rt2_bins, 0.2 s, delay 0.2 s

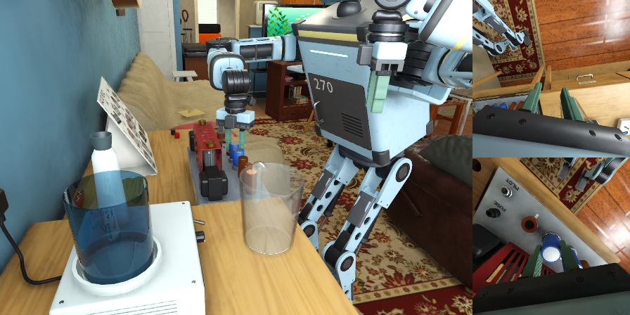R 445 -48 107, 0 0 -100, -65 76 0, 33. L 331 361 333, 0 0 -100, 57 82 0, 38. Base. Camera 869 819 496, -41 -82 -40, -90 44 1

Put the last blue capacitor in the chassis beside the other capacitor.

0 128 128 128 128 128 128 155 128 128 128 128 128 128 167 128 128 128
